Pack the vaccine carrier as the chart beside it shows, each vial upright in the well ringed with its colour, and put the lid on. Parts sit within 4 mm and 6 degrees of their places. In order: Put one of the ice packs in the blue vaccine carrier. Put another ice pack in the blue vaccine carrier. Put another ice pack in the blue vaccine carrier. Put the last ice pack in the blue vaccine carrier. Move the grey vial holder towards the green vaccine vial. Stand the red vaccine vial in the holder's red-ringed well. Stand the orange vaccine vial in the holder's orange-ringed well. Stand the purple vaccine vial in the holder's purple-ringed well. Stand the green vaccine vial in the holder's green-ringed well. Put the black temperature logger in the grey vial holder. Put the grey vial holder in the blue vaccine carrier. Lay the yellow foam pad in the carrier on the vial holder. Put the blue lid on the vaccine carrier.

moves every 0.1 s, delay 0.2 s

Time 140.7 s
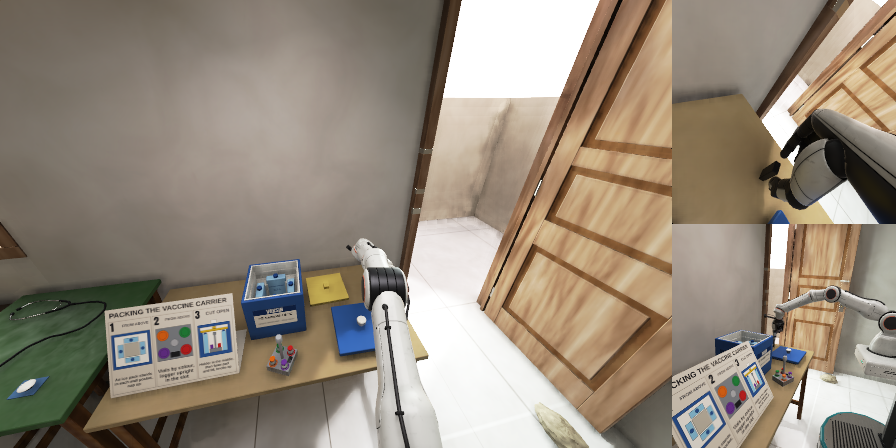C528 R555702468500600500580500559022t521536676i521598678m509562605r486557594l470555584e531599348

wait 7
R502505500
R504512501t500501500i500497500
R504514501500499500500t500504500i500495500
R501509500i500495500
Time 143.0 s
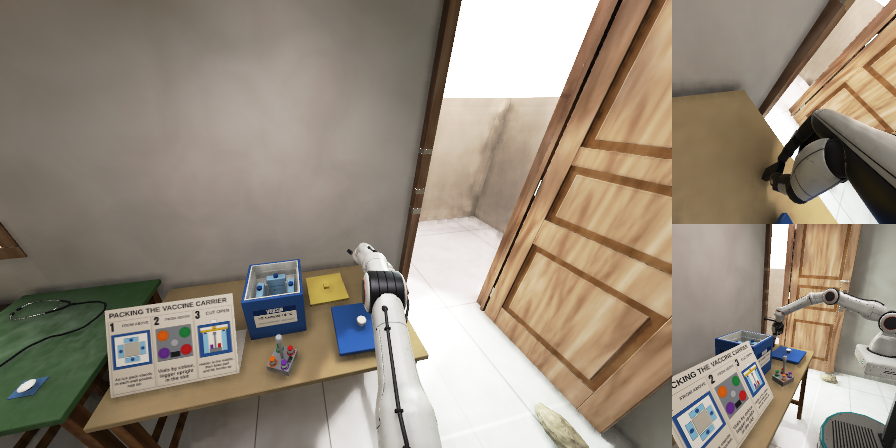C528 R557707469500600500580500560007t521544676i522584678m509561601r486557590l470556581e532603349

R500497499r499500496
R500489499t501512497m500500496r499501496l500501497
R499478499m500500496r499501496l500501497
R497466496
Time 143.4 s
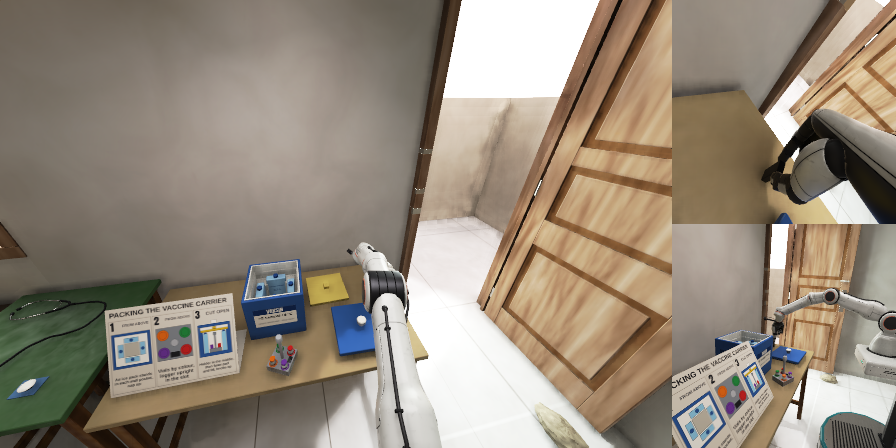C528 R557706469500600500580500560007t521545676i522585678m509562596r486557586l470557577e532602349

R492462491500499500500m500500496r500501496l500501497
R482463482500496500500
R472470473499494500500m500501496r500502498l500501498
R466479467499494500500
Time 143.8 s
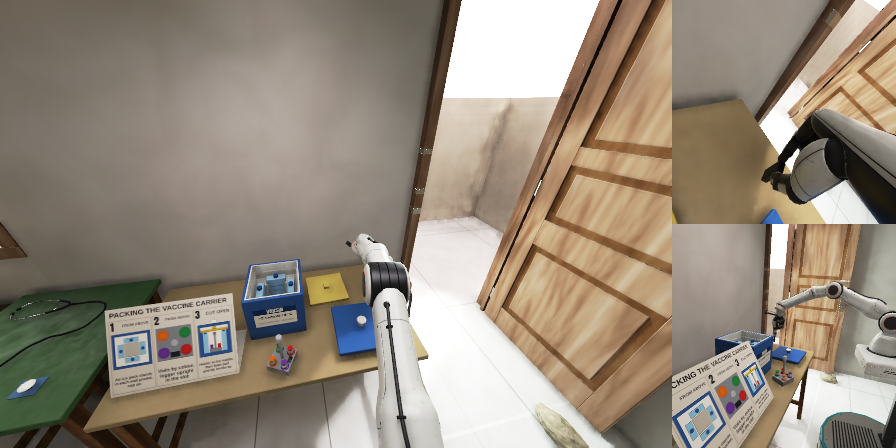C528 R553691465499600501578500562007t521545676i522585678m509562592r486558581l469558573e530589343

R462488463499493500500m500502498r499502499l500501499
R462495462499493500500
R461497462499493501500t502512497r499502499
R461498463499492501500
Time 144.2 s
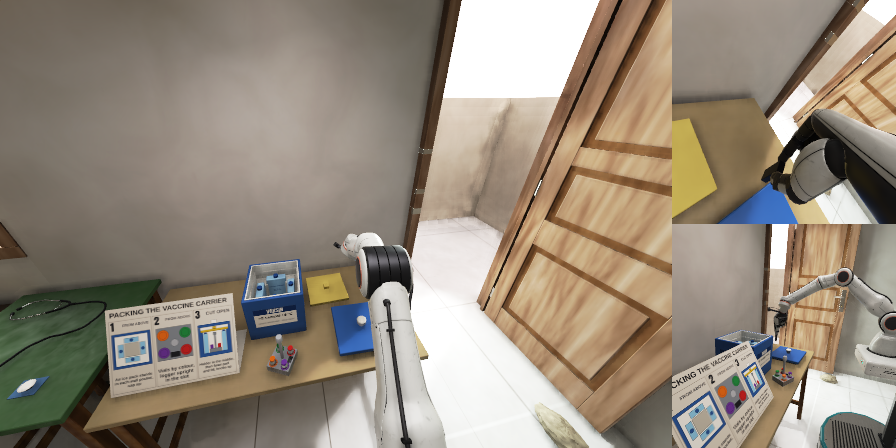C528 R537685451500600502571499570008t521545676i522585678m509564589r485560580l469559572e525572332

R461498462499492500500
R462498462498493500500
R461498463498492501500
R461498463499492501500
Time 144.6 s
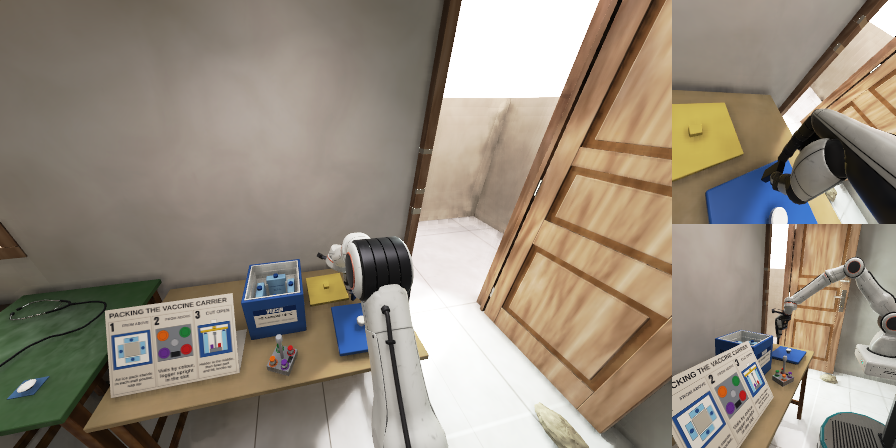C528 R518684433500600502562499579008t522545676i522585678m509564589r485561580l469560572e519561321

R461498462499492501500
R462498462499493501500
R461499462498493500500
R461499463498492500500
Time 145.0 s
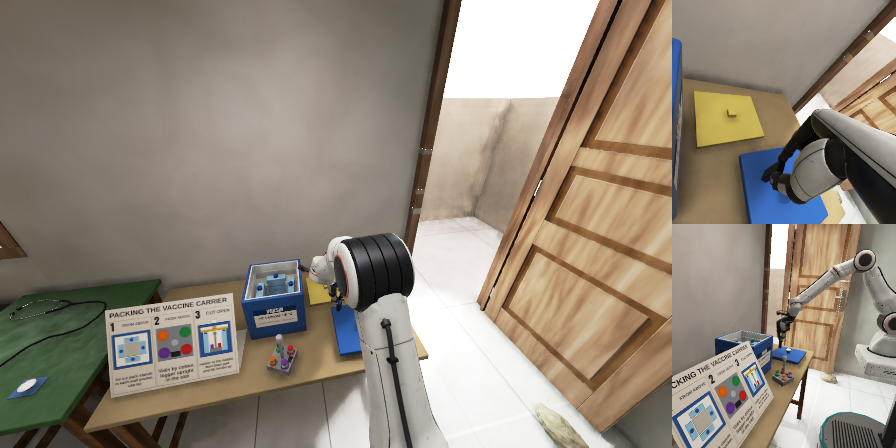C528 R500683417500600502552498585008t522545676i522585678m509564589r485561580l469560572e515554310

R461498463499492501500
R462498462499492501500
R462498463499492501500
R461499463498492501500
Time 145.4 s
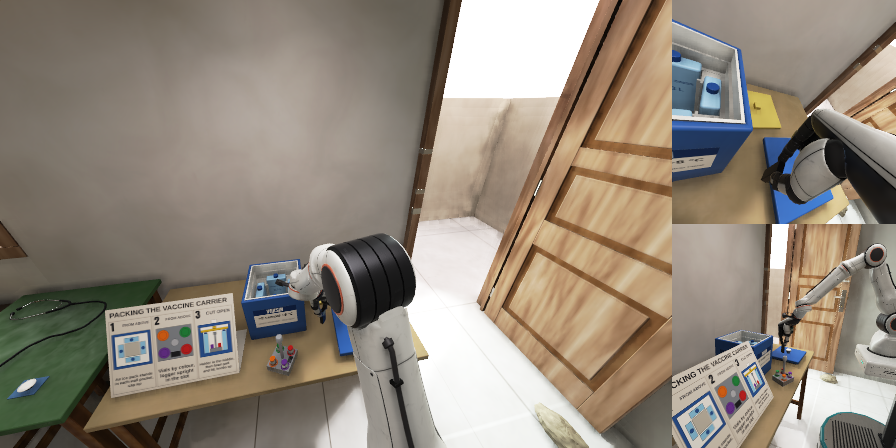C528 R485682403500600502543498590008t522545676i522585678m509564589r485561580l469560572e512550301

R461499462498492501500
R461502463499492501500
R463506464499493500500
R471513471499494500500
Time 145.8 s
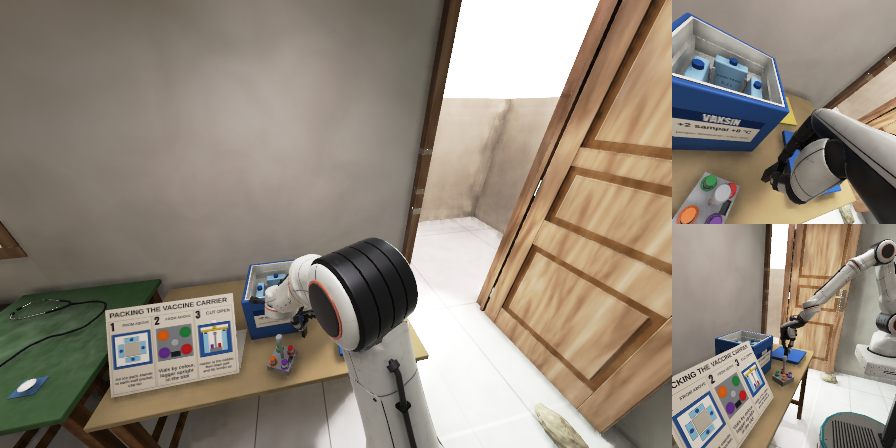C528 R468682387499600502533499595008t522545676i522585678m509564589r485561580l469560572e509548293

R480518480499496501500
R490520490
R497517497499499501500
R500509499499499501500
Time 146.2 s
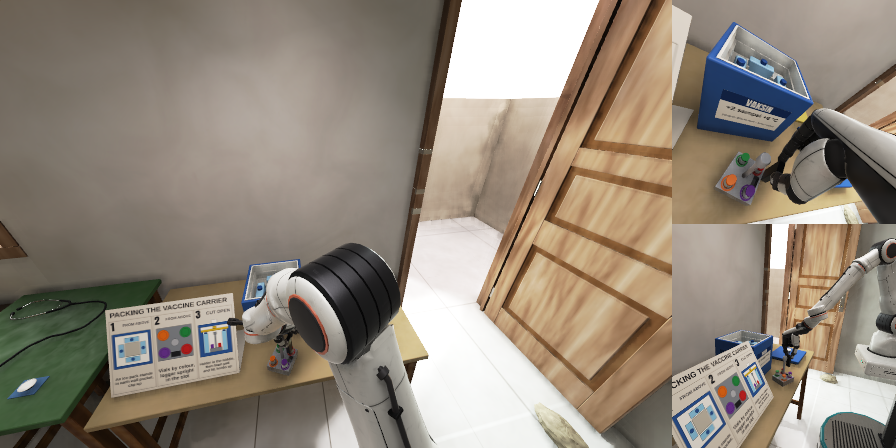C528 R459689378500600501527499596008t522545676i522585678m509564589r485561580l469560572e503549293

hold
hold
hold
R501499500
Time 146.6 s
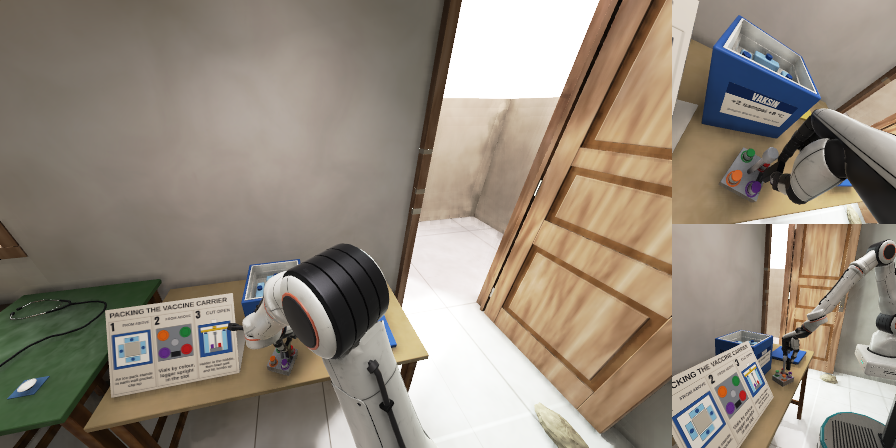C528 R458692378499600500526500597008t522545676i522585678m509564589r485561580l469560572e502550294

hold
hold
hold
R502499500
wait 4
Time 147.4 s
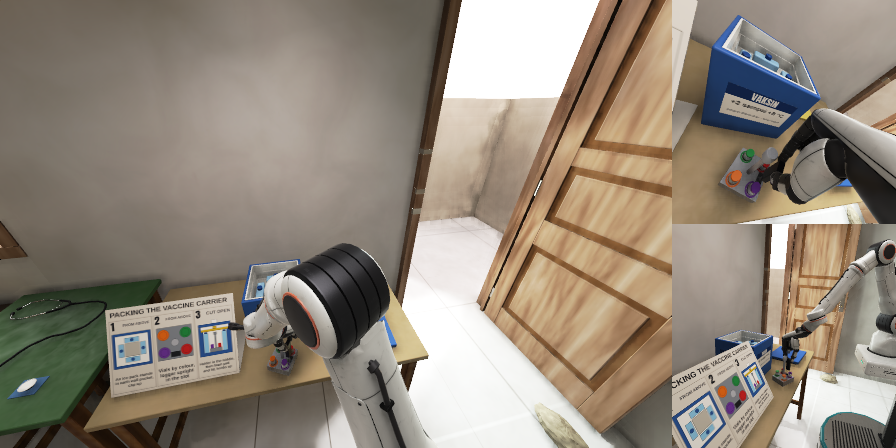C528 R459692378499600500526500597008t522545676i522585678m509564589r485561580l469560572e503550294

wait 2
R501504500501499500500
R501509501
R501513500
R501514500
R501512500501500500500
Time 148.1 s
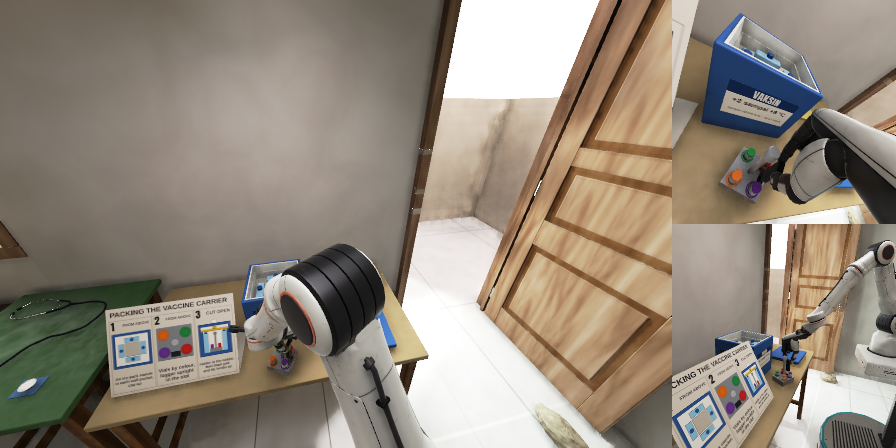C528 R459695378499600501525499597008t522545676i522585678m509564589r485561580l469560572e501552296

R501509499t500512497i502487495
R501505499
R501504499
R501503500
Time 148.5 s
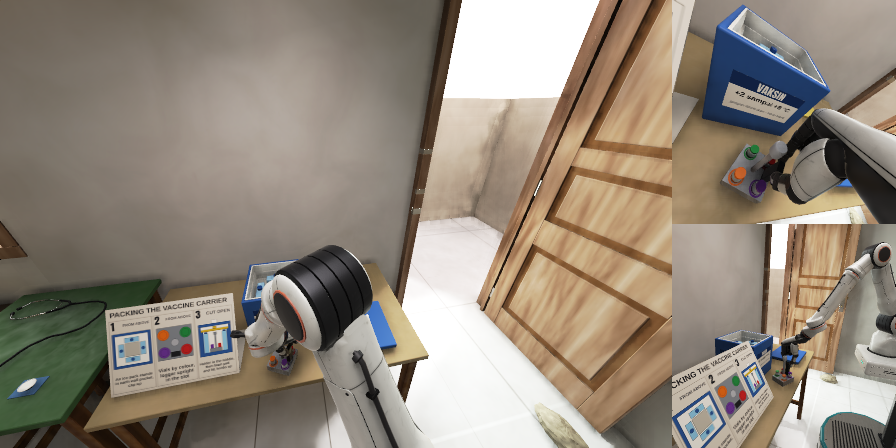C528 R459700378500600502525498597008t521544676i522584678m509564589r485561580l469560572e498554299

R501502500
R501502499
R501502499
hold
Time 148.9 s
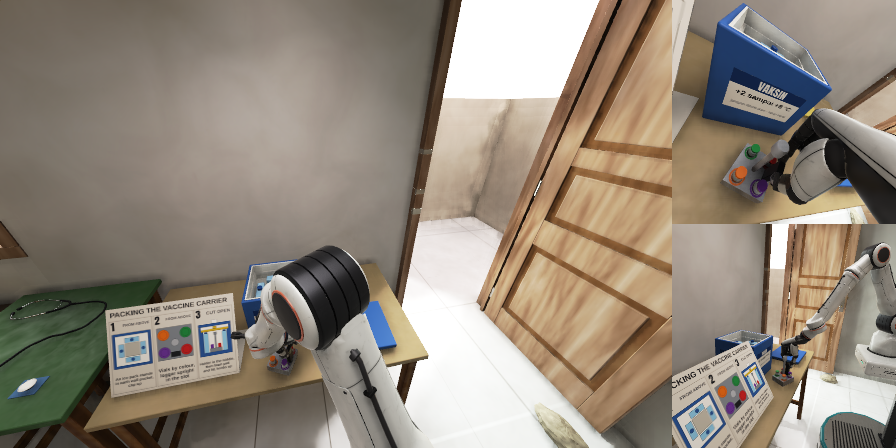C528 R458701378499600502525498597008t521544676i522584677m509564589r485561580l469560572e498554299

hold
Rt502513497i502489497
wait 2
R502496500
R502492499
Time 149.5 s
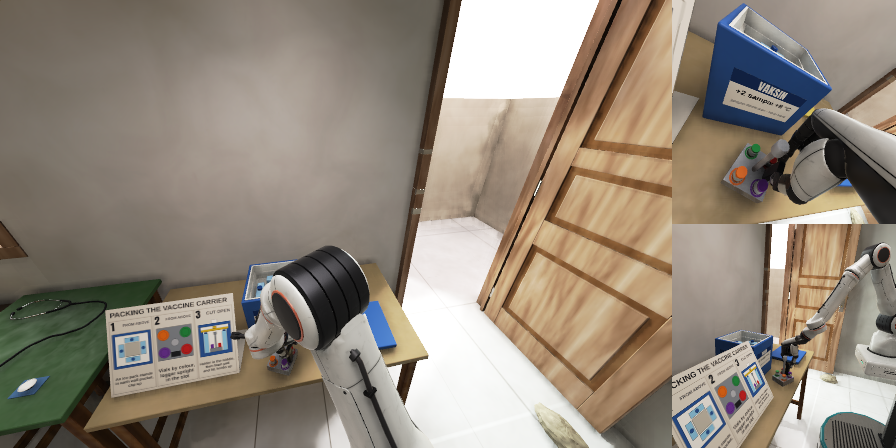C528 R458701378499600502525498597009t521544676i523584678m509564589r485561580l469560572e498554299

R501493499
hold
hold
hold
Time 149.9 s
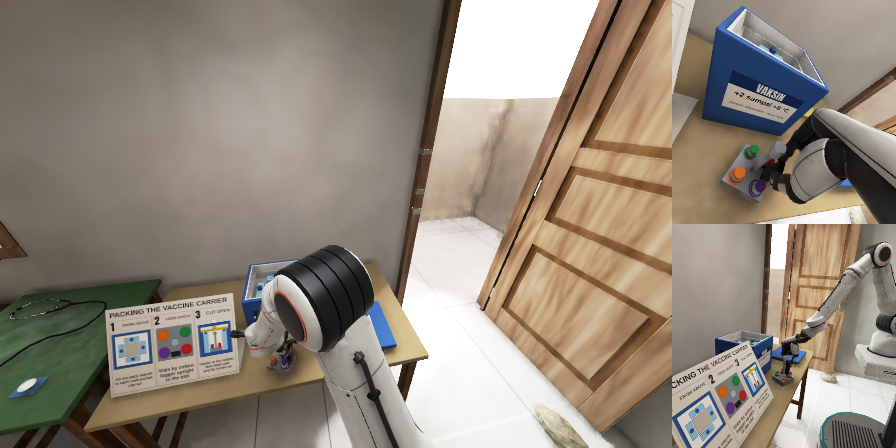C528 R459698378500600502525498597008t521544676i523585678m509564589r485561580l469560572e499553298

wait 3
R501500500500499497500
R500501501500499495500
R500502500501499497500
R501502499
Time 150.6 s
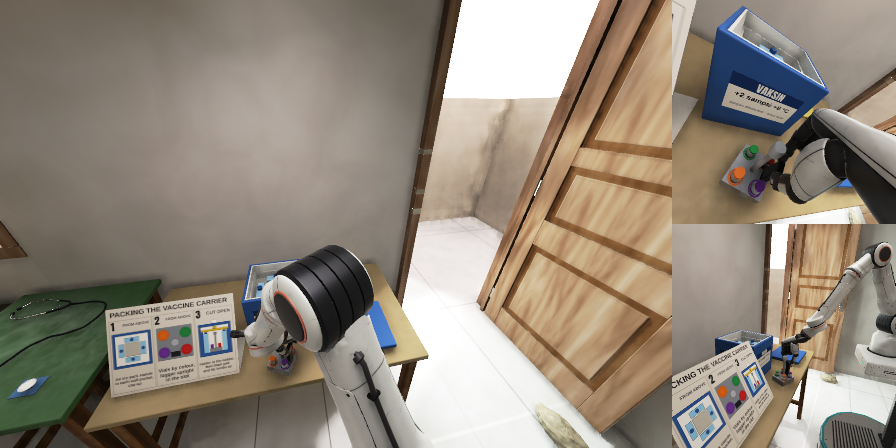C528 R459699378503600502524497597008t521545676i523585678m509564589r485561580l469560572e498554299

R501503499500500500500
R501503500
R501503500t503512497
R502503499
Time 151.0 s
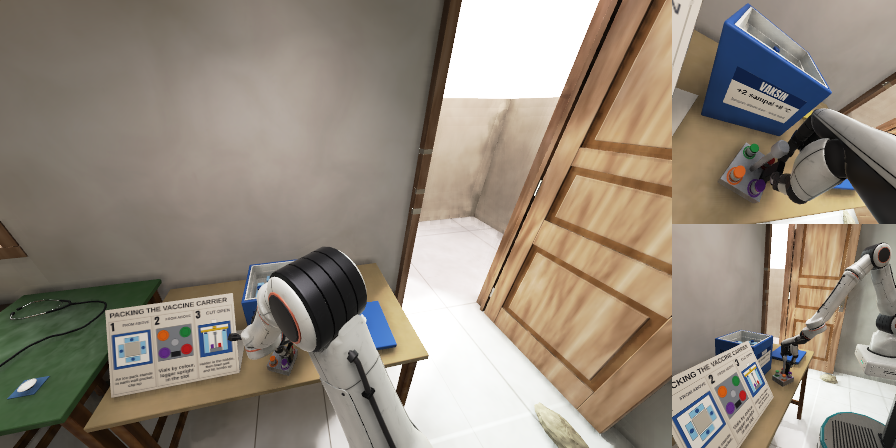C528 R459700378504600502524497597008t522545676i523585678m509564589r485561580l469560572e497554299

R502503499
hold
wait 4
R502497499
R502492499
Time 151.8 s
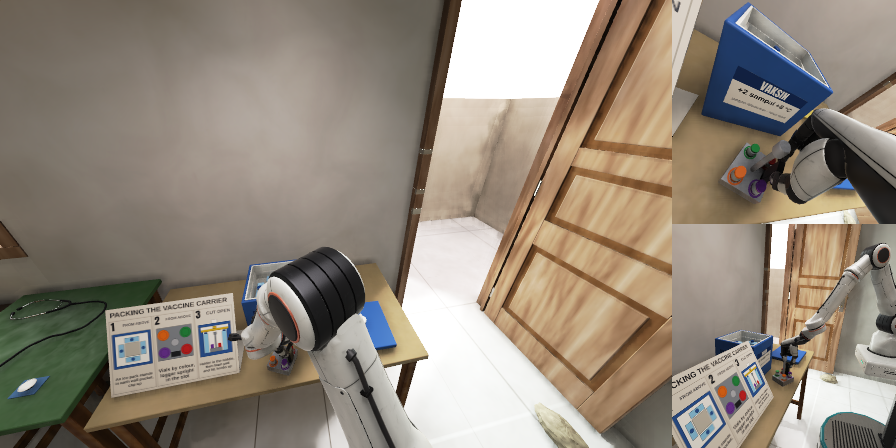C528 R459700379504600502524497597008t522545676i523584678m509564589r485561580l469560572e496555299

R501492500
hold
hold
hold
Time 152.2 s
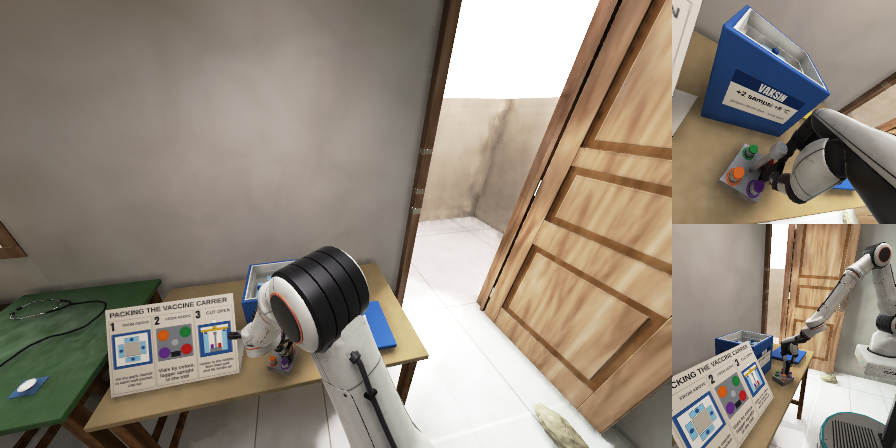C528 R459698379504600502524497597008t523544676i523585678m509564589r485561580l469560572e498554298

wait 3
R501500499501497500500
R502502498501494499500
R502503498
R502503499501499500500
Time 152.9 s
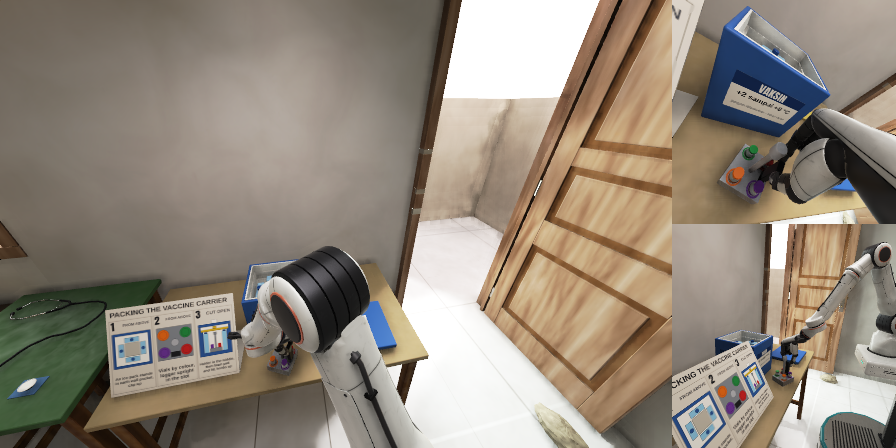C528 R459699378505600503519496598008t523544676i523585678m509564589r485561580l469560572e498553298

R501503500
R501503499
R501503499
R501504499
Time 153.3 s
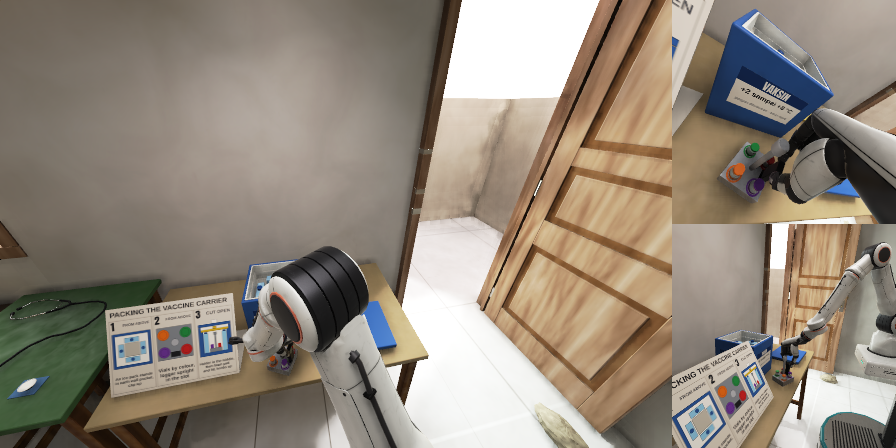C528 R459700378505600504519495598008t523545676i523585678m509564589r485561580l469560572e497554299

hold
hold
hold
hold
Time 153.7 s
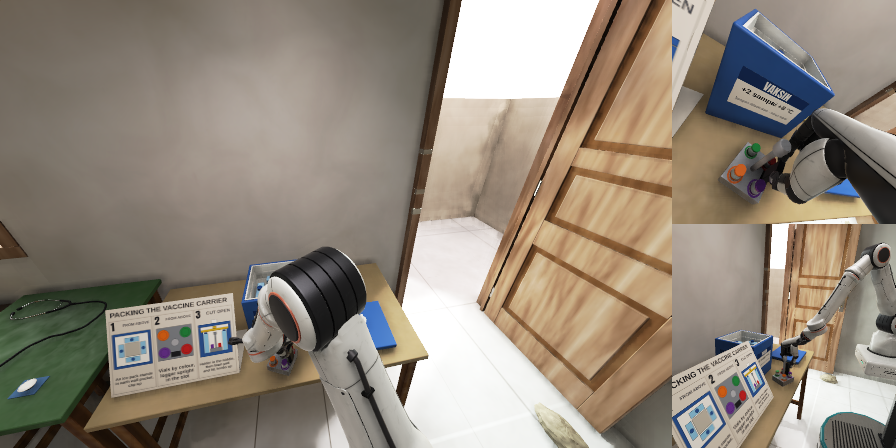C528 R459700379505600504519495598008t523545676i523585678m509564589r485561580l469560572e497554299

hold
hold
R502497499t500512497
R502491499
R502492499
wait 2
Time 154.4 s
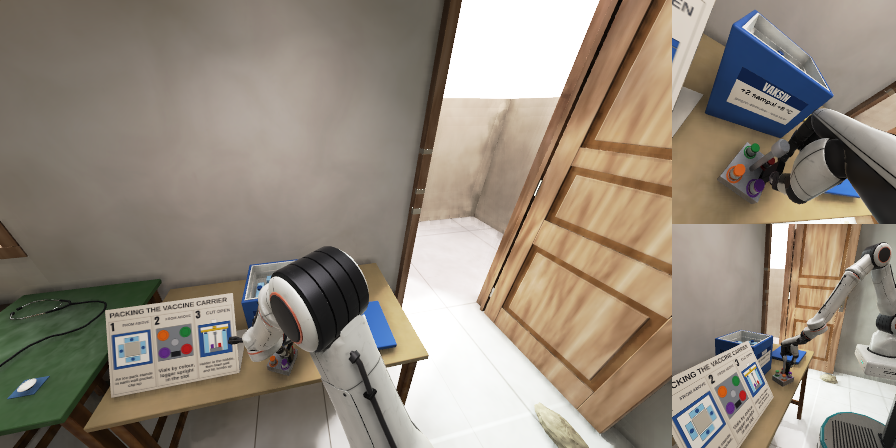C528 R459698378505600504519495598008t523545676i523585678m509564589r485561580l469560572e498553298

hold
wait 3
R501500499502500500500
R500502498504500500500
R500503498504500500500
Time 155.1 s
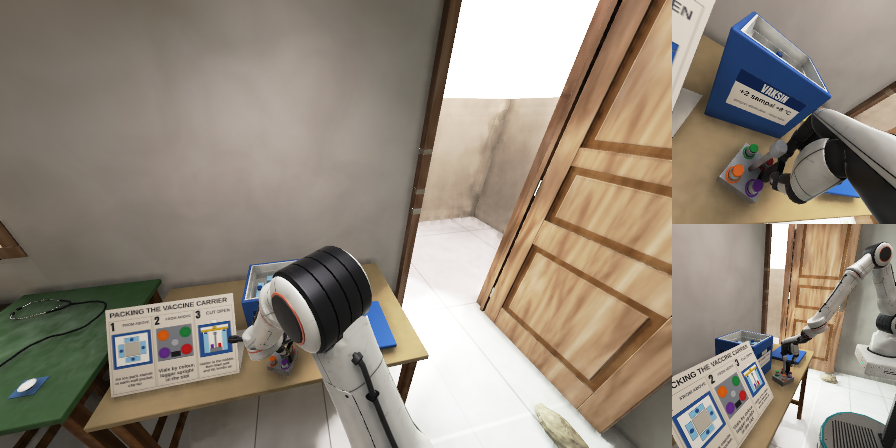C528 R459698378505600505519494598008t522545676i523585678m509564589r485561580l469560572e498553298

R500503499
R501503499
R501503499
R501503499
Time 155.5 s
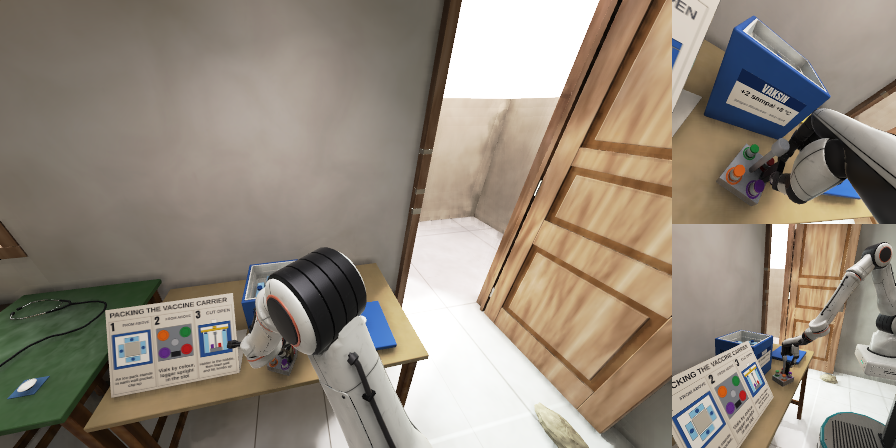C528 R459700378505599509518491598008t522545676i523585678m509564589r485561580l469560572e496554298

R502504499
hold
hold
R502503499
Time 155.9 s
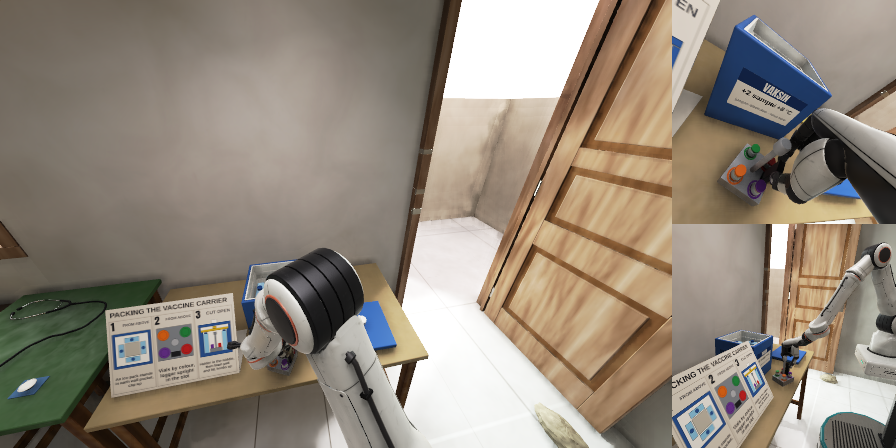C528 R459700378505599509519490598008t522545676i523585678m509564589r485561580l469560572e496554299

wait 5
R502497499
R502492498
R501492499
hold
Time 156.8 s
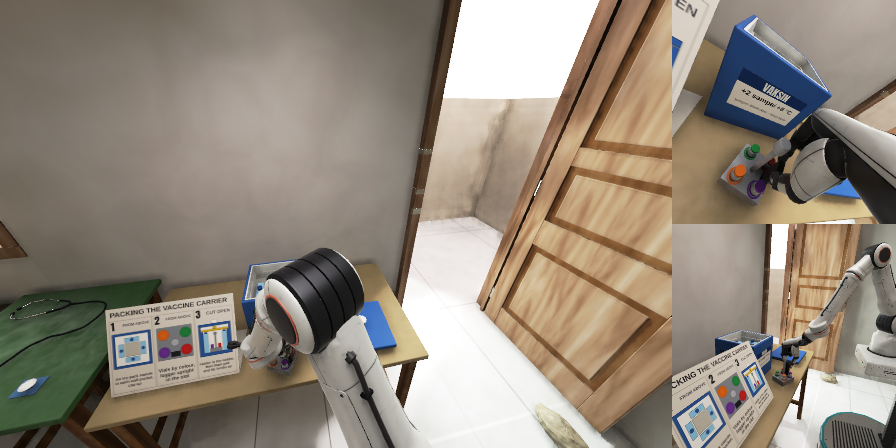C528 R459700378505599509519491598008t522545676i523585678m509564589r485561580l469560572e497554298

R501499500
hold
hold
hold
hold
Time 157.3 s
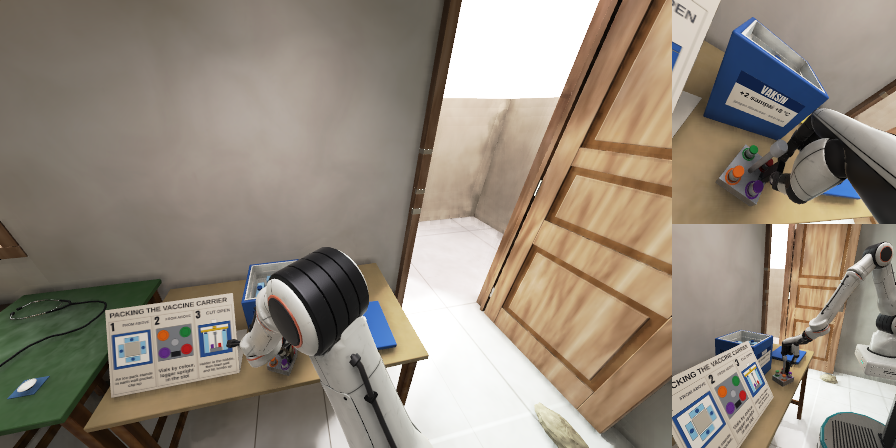C528 R459698378505599509519491598008t522545676i523585678m509564589r485561580l469560572e497553297

hold
R502499500498502502500
R502500500497503504500
R502500500496503505500
R502500500497504504500
R501500500
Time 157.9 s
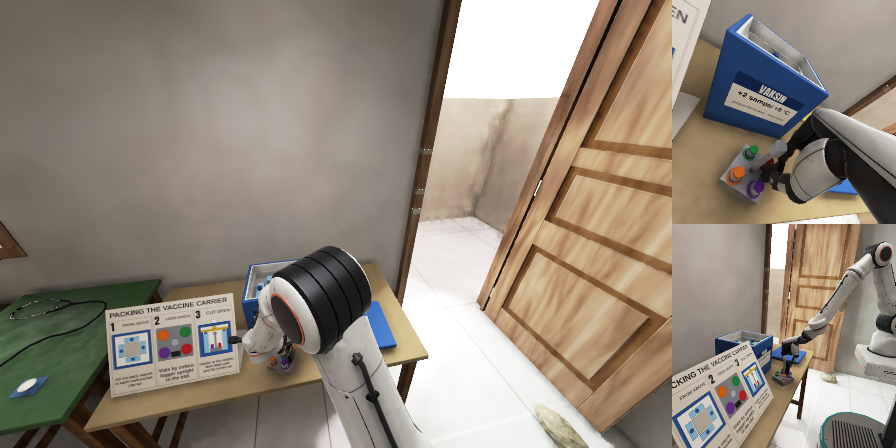C528 R459699378500600504523496597008t522545676i523585678m509564589r485561580l469560572e499553298

R500501500499501501500
hold
hold
R501499499
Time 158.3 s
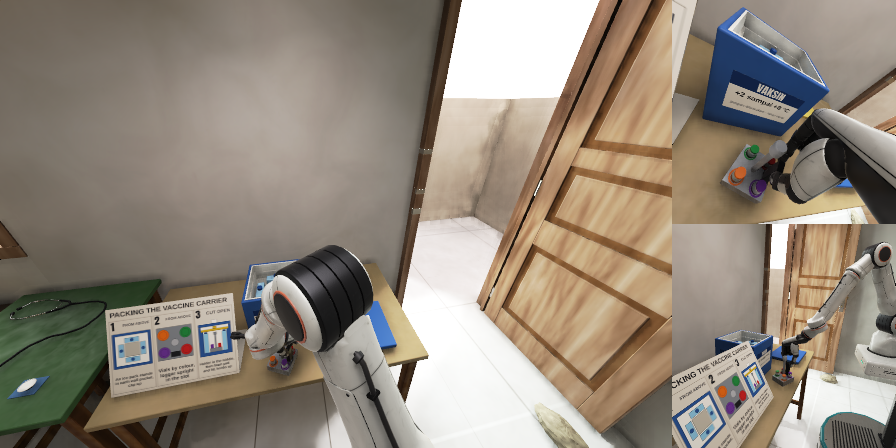C528 R459699378499600503525498597008t522545676i523585678m509564589r485561580l469560572e499553298

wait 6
R502500500
R502501500
hold
R501501499
R501502499
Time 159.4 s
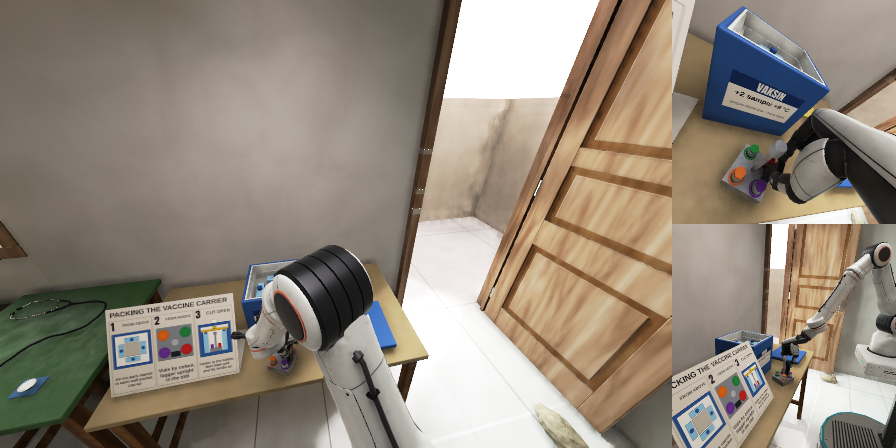C528 R459700378499600503525498597008t522545676i523585678m509564589r485561580l469560572e499553299

R501503500
R501503500
hold
hold
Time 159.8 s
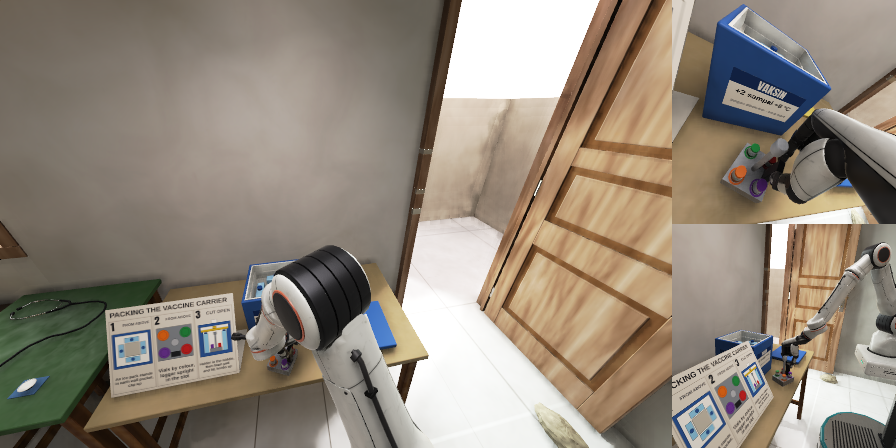C528 R459701378499600502525498597008t522545676i523585678m509564589r485561580l469560572e498554299

hold
R501502499
R501506499
R500507500
R500507500
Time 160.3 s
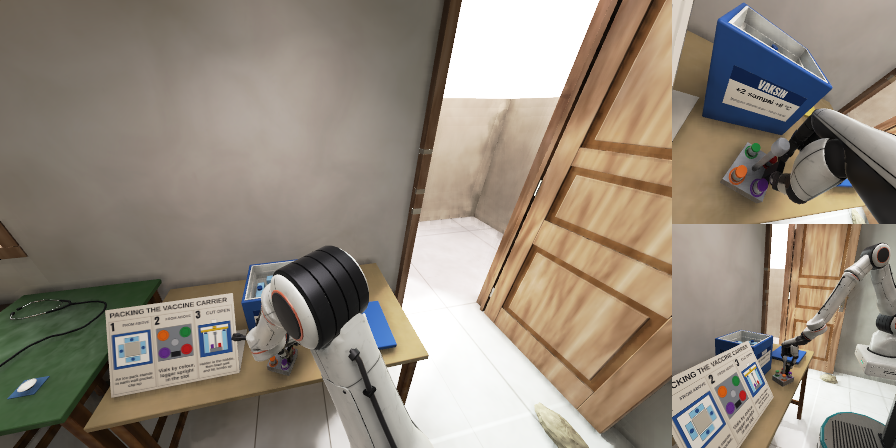C528 R459702378499600503525498597008t522545676i523585678m509564589r485561580l469560572e497555300

R501505499
R501503499
hold
hold
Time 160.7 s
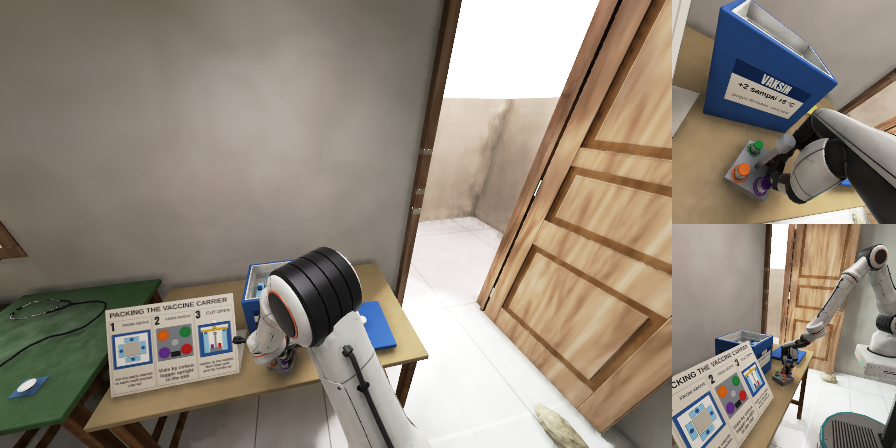C528 R459706378499600503525498597008t522545676i523585678m509564589r485561580l469560572e496556302

hold
Rt500506498i500494498
R502498499t499500500i500499500
Rt500499500i500501500
Rt500499500i500502500
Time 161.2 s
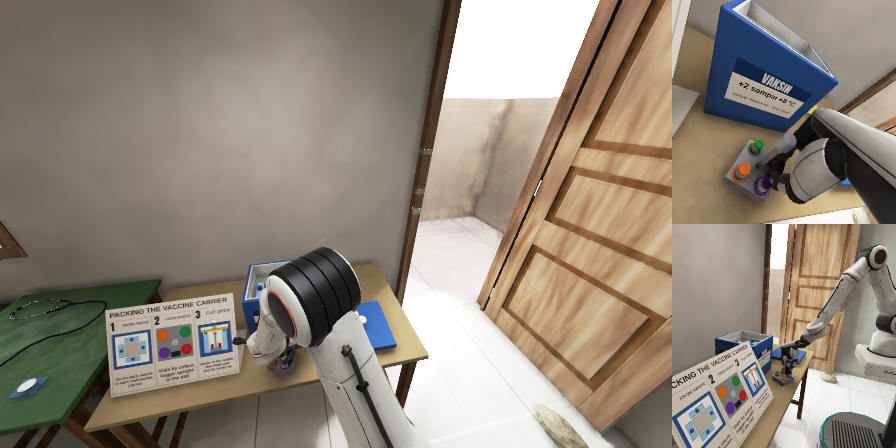C528 R459706378499600503525498597009t522544676i522585678m509564589r485561580l469560572e496556301

Rt501498500i500502500
Rt501497500i500503500
Rt500493500i499508500m500497504r500497504l501498504
Rt499496500i499508500m500499505r501496505l500498504
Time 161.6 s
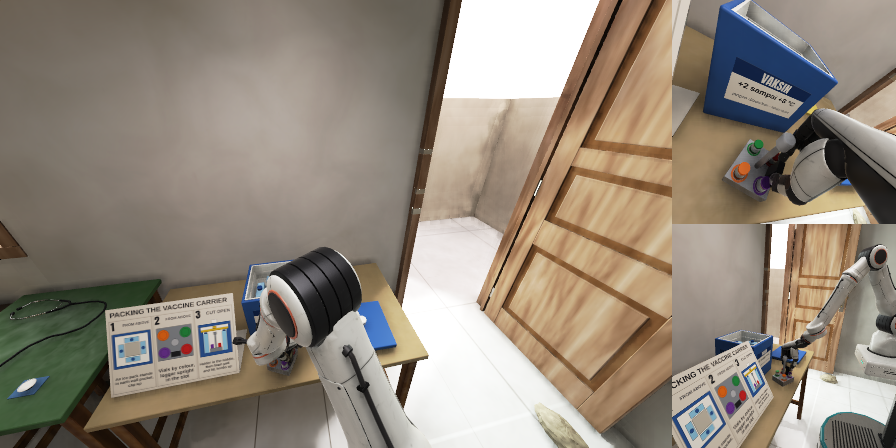C528 R459705378499600503525498597014t523541677i523588678m509564589r485561580l469560572e496556301

Rm500498511r500497509l501497508
Rm500499507r500500506l500499505
R501497500t500499500i500502500m500500504r500500504l501500505
R501489500499499500500m499500503r500500503l501500502
